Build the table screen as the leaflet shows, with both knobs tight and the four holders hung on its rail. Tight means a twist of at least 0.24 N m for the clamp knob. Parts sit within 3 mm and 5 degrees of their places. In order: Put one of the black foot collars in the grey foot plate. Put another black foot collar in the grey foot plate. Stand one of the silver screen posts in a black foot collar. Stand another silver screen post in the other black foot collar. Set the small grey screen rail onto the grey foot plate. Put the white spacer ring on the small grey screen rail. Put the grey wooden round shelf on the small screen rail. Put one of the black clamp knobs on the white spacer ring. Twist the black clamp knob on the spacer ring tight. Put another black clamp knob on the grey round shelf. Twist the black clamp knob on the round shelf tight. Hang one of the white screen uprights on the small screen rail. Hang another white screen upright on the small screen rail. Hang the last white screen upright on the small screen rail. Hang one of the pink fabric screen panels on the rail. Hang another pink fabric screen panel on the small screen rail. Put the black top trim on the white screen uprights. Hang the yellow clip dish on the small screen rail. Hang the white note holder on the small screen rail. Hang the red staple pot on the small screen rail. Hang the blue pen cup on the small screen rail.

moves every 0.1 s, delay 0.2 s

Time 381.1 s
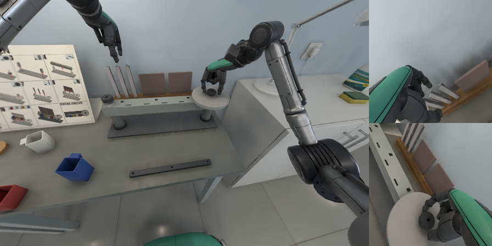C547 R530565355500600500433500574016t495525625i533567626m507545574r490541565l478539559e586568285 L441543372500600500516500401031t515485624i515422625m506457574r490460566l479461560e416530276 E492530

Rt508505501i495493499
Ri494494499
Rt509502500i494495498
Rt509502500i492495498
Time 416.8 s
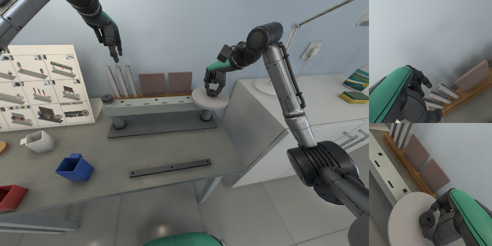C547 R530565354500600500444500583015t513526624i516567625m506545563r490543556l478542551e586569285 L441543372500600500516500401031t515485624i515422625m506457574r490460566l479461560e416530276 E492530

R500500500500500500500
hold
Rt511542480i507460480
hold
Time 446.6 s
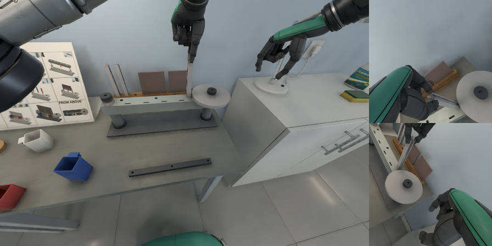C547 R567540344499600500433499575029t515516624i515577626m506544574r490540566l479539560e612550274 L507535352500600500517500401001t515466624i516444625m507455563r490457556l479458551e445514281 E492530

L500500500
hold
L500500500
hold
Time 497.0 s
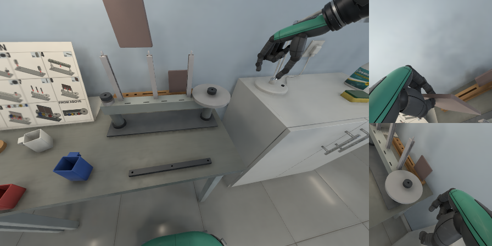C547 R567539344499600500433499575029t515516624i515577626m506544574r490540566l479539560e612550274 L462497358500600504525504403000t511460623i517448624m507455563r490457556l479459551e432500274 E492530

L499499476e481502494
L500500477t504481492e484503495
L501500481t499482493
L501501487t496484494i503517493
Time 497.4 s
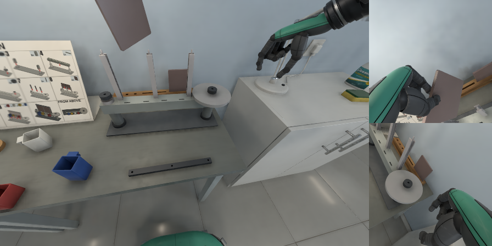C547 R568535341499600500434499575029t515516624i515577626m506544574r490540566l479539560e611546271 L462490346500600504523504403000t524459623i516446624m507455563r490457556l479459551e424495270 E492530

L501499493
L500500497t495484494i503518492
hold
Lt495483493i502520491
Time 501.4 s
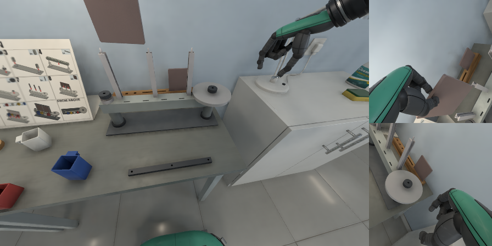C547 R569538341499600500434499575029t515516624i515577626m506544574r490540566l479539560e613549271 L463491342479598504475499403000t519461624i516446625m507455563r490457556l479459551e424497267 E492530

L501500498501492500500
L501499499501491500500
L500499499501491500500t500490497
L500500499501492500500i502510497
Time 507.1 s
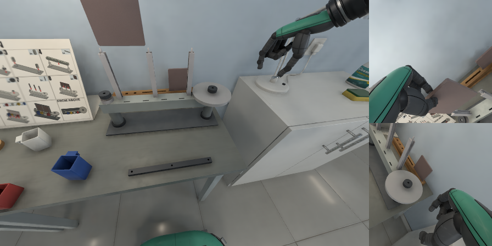C547 R569538341499600500434499575029t515516624i515577626m506544574r490540566l479539560e613549271 L463493340479598501515504401000t516461624i516445625m507455563r490457556l479459551e428496267 E492530

L500503500501501500500
L500503500
L500503500
L500503500
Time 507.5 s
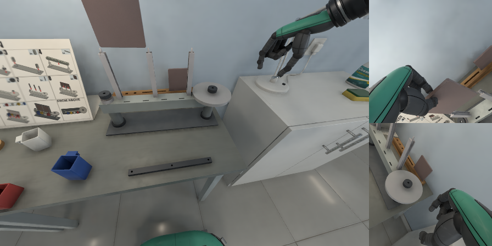C547 R569538341499600500434499575029t515516624i515577626m506544574r490540566l479539560e613549271 L463494341480598502512505401000t516461624i516445625m507455563r490457556l479459551e426497268 E492530

L500503499
L500503499t499491497
hold
hold
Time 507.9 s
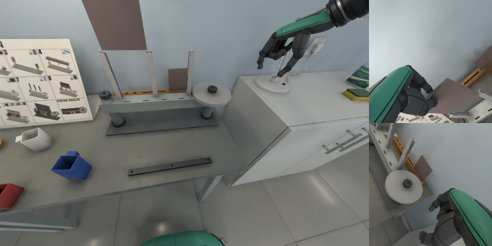C547 R569538341499600500434499575029t515516624i515577626m506544574r490540566l479539560e613549271 L463495341480598503512505401000t516461624i516445625m507455563r490457556l479459551e425498268 E492530

Lt501490497
hold
hold
hold
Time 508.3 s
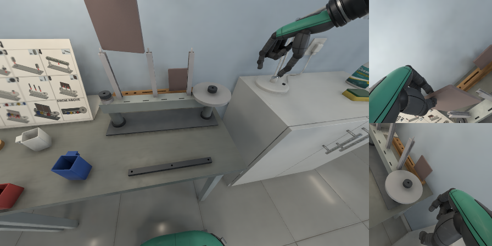C547 R569538341499600500434499575029t515516624i515577626m506544574r490540566l479539560e613549271 L463496341480598503512505401000t513460624i517447625m507455563r490457556l479459551e425498268 E492530

hold
Lt503491497
hold
hold
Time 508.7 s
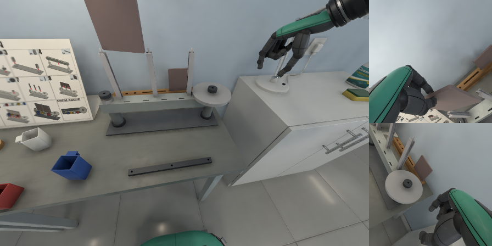C547 R569538341499600500434499575029t515516624i515577626m506544574r490540566l479539560e613549271 L463496341480598503512505401000t513460624i517447625m507455563r490457556l479459551e425498268 E492530

hold
hold
hold
hold
Lt503490497
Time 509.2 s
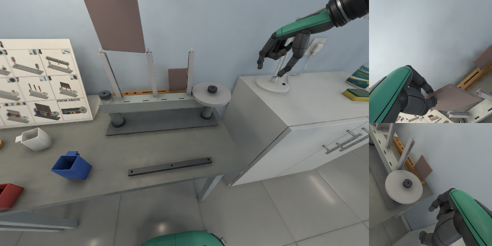C547 R569538341499600500434499575029t515516624i515577626m506544574r490540566l479539560e613549271 L463496341480598503512505401000t514460624i517447625m507455563r490457556l479459551e425498268 E492530

hold
hold
hold
L500500499500498500500
L500500499500497500500t503492497i501507497
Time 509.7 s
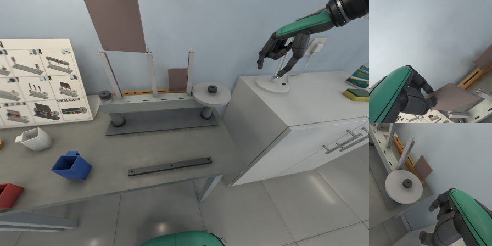C547 R569538341499600500434499575029t515516624i515577626m506544574r490540566l479539560e613549271 L463496341480598503512505401000t514460624i517447625m507455563r490457556l479459551e425498268 E492530

L500499500500496500500t503493497i501506498
L500499500500496500500
L500499499500496500500t502494498i501506498
L500499499500496500500e502495498
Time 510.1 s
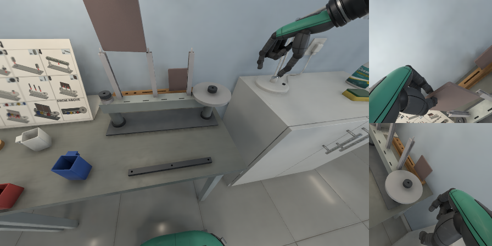C547 R569538341499600500434499575029t515516624i515577626m506544574r490540566l479539560e613549271 L463496341480598502515505401000t515460624i516447625m507455563r490457556l479459551e426498268 E492530

L500499500500496500500m500500501
L500499500500496500500
L500501500500496500500
L500500500500497500500e502496498
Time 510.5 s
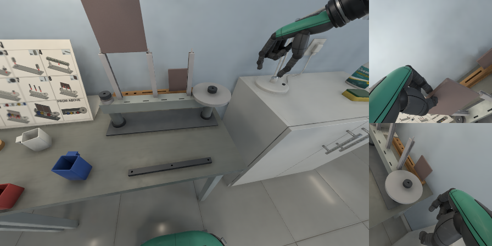C547 R569538341499600500434499575029t515516624i515577626m506544574r490540566l479539560e613549271 L463496341480598501521505402000t516459624i516447625m507455563r490457556l479459551e427497268 E492530

L500499500500498500500i501505498r500500501l500500501
Lt500495498
hold
Lm500501501
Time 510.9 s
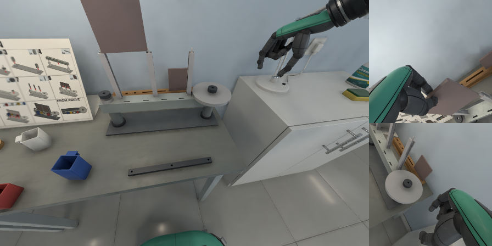C547 R569538340499600500434499575029t515516624i515577626m506544574r490540566l479539560e613549271 L463496341480598500525505403000t516459624i517447625m507455563r490457556l479459551e428495267 E492530

hold
hold
hold
hold
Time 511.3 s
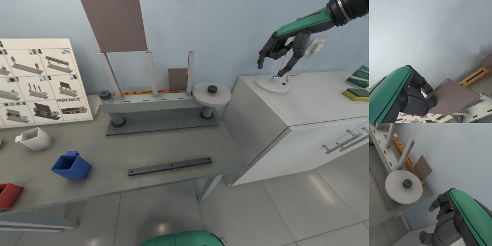C547 R569538341499600500434499575029t515516624i515577626m506544574r490540566l479539560e613549271 L463496341480598500525505403000t516459623i517447625m507456564r490457557l479458552e428495267 E492530

L500500499501502500500
L499500499501503500500
L499500499501503500500
L499499500501503500500
L500499500501503500500
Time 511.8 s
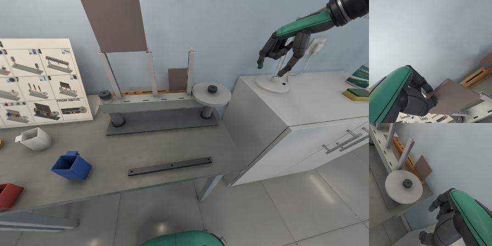C547 R569538340499600500434499575029t515516624i515577626m506544574r490540566l479539560e613549271 L463496341480598501523506403000t516459623i517447625m507456564r490457557l479458552e427496267 E492530

L500500500501503500500
L500500499501503500500
L499500499501503500500
L499499500501503500500
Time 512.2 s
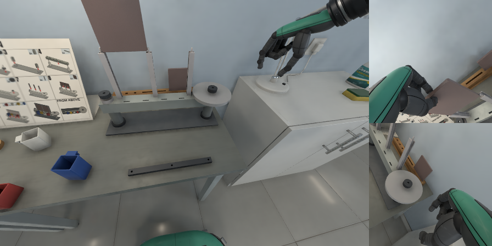C547 R569538340499600500434499575029t515516624i515577626m506544574r490540566l479539560e613549271 L463496341480598503519507402000t516459623i517447625m507456564r490457557l479458552e425496267 E492530

L499499500501503500500
hold
hold
hold
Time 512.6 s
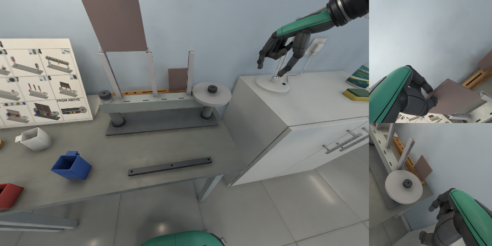C547 R569538340499600500434499575029t515516624i515577626m506544574r490540566l479539560e613549271 L463496341480598506515509401000t516459623i517447625m507456564r490457557l479458552e423497266 E492530

hold
L500500499500499500500
L500500499500498500500
L500500499500498500500
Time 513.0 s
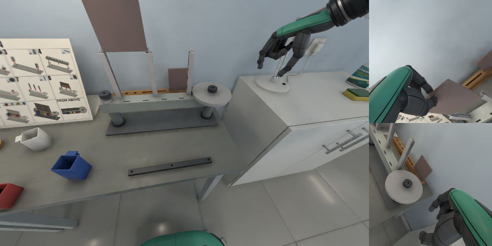C547 R569538340499600500434499575029t515516624i515577626m506544574r490540566l479539560e613549271 L463496341480598506514509401000t516459623i517447625m507456564r490457557l479458552e423497266 E492530

L500500499500498500500
L500501499
hold
L500501500
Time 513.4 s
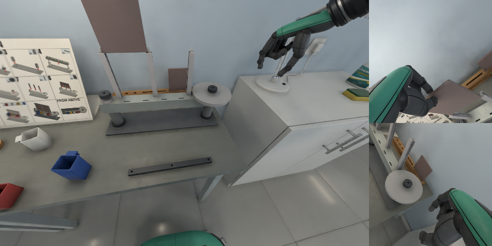C547 R569538340499600500434499575029t515516624i515577626m506544574r490540566l479539560e613549271 L463496341480598505517509402000t516459623i517447625m507456564r490457557l479458552e423497267 E492530

L500501500
L500502499
hold
L500502499
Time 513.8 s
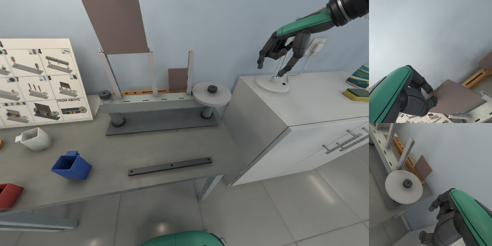C547 R569538340499600500434499575029t515516624i515577626m506544574r490540566l479539560e613549271 L463497341480598505517509402000t516459623i517447625m507456564r490457557l479458552e423498267 E492530

L500502500
L500499500
hold
hold
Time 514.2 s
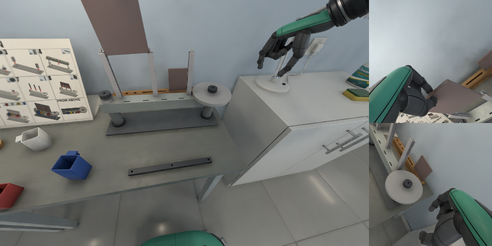C547 R569538340499600501434499575029t515516624i515577626m506544574r490540566l479539560e613549272 L463498341480598505517509402000t515459623i517447625m507456564r490457557l479458552e423498267 E492530

hold
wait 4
L500499500500499501500
L500499500500498501500
L500498500500497501500
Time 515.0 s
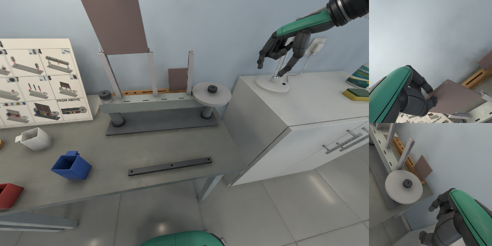C547 R569538340499600500434499575029t515516624i515577626m506544574r490540566l479539560e613549271 L463497341480598505517509402000t516459623i517447625m507456564r490457557l479458552e423498267 E492530

hold
hold
L500500499
L501501499500500501500
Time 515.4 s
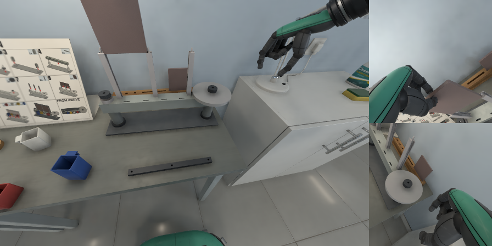C547 R569538340499600500434499575029t515516624i515577626m506544574r490540566l479539560e613549271 L463497341479598504520509402000t516459623i517447625m507456564r490457557l479458552e424497267 E492530

L501502500
L502502500500500501500
L501502500500500501500
L501501499
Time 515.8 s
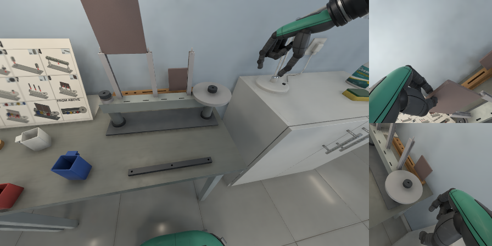C547 R569538340499600500434499575029t515516624i515577626m506544574r490540566l479539560e613549271 L463497341478597504520509402000t516459623i517447625m507456564r490457557l479458552e424497267 E492530

L501502499501500501500
L501502500501500502500
L501503500
L502503499
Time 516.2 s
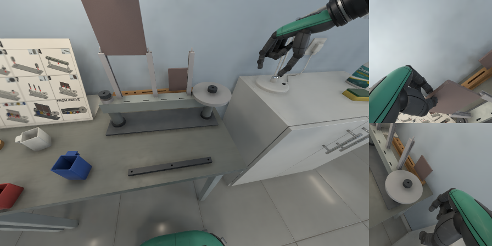C547 R569538340499600500434499575029t515516624i515577626m506544574r490540566l479539560e613549271 L463498341477597505520509402000t516459623i517447625m507456564r490457557l479458552e424498267 E492530

L502504499500500501500
L501505499
L501506499
L500506499
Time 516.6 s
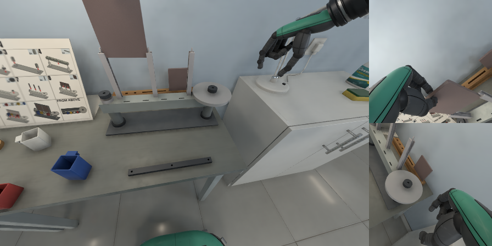C547 R569538340499600500434499575029t515516624i515577626m506544574r490540566l479539560e613549271 L464500341475597505520510403000t516459623i517447625m507456564r490457557l479458552e424498267 E492530

L500505499
L500505499
hold
hold
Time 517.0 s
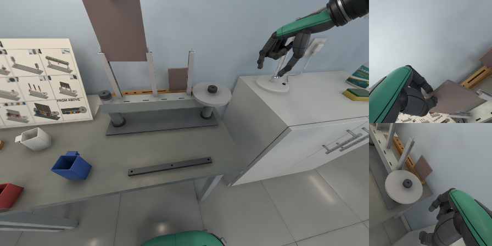C547 R569538340499600500434499575029t515516624i515577626m506544574r490540566l479539560e613549271 L464502340474596505520510403000t516459623i517447625m507456564r490457557l479458552e423500268 E492530

hold
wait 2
L500501500
L500503500
L500505500
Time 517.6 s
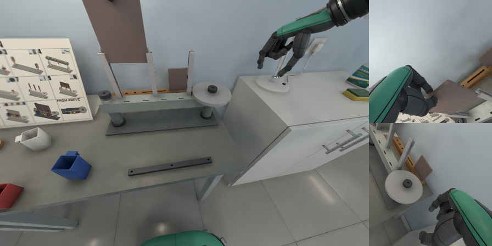C547 R569538340499600500434499575029t515516624i515577626m506544574r490540566l479539560e613549271 L464503340474596505520510403000t516459623i517447625m507456564r490457557l479458552e423500268 E492530

L500506500
L499506500
L499505499
L499505499
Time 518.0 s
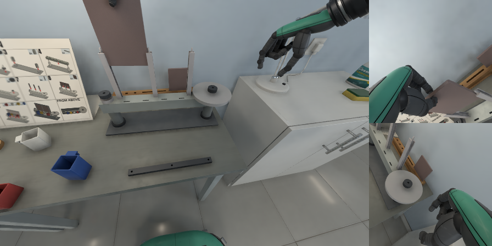C547 R569538340499600500434499575029t515516624i515577626m506544574r490540566l479539560e613549271 L464505341474596505520510402000t516459623i517447625m507456564r490457557l479458552e422501268 E492530

L500505499
L500506500
L500505500
L500505500
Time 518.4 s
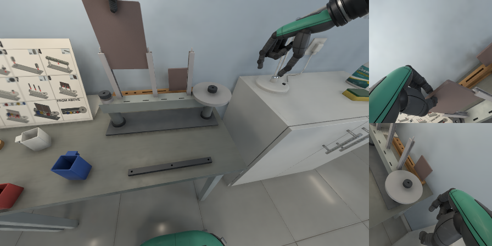C547 R569538340499600500434499575029t515516624i515577626m506544574r490540566l479539560e613549271 L464508340474596505520510403000t516459623i517447625m507456564r490457557l479458552e421502268 E492530

L501505499
L500506499
L500506499
L499506500
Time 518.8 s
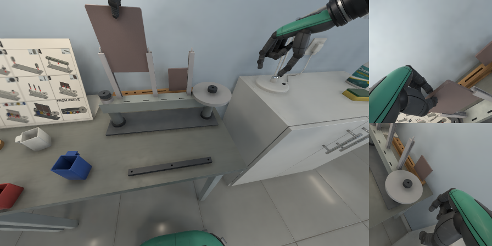C547 R569538340499600500434499575029t515516624i515577626m506544574r490540566l479539560e613549271 L464511340474596505520510402000t516459623i517447625m507456564r490457557l479458552e420504268 E492530

L500505500
L500505500
L500506499
L500506499
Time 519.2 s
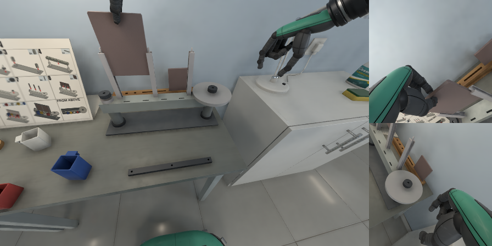C547 R569538340499600500434499575029t515516624i515577626m506544574r490540566l479539560e613549271 L464513341474596505520510403000t516459623i517447625m507456564r490457557l479458552e419505268 E492530

L500506500
L500505500e498500499
L501505500e499499499
L501505499
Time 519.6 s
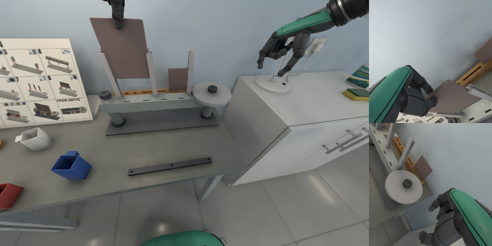C547 R569538340499600500434499575029t515516624i515577626m506544574r490540566l479539560e613549271 L464515341474596505520510403000t516459623i517447625m507456564r490457557l479458552e418507269 E492530

L500506500
L500505500
L500506500
L500506499
